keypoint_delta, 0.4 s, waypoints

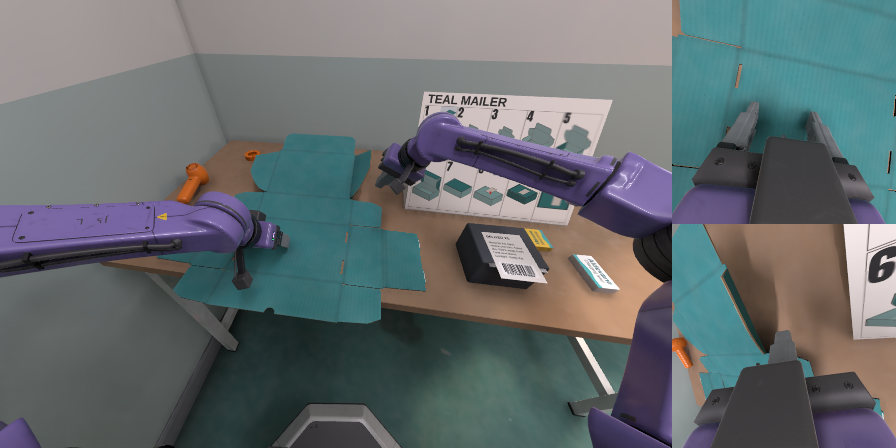R 122 346 515, -34 80 49, 88 45 -13, 0. L -159 404 354, 8 82 56, 99 0 -14, 69. Base. Head 1 45. Camera 425, 0 70 71, 100 0 0

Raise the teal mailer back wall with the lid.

R486569508445457501437467502 L499511502506504493497504496 B500500500
